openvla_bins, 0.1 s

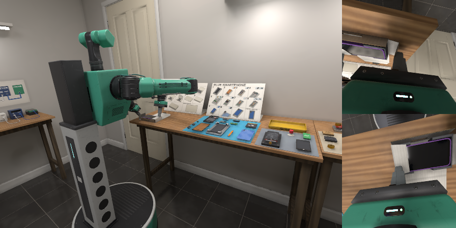R -98 10 1425, -12 99 3, -81 -11 57, 0. L -278 12 1495, 40 61 69, -82 -11 57, 0. Base. Camera 449, -7 -96 -28

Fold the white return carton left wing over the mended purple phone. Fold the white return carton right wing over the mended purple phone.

128 128 128 128 128 128 3 131 126 125 128 128 128 1 128 128 128
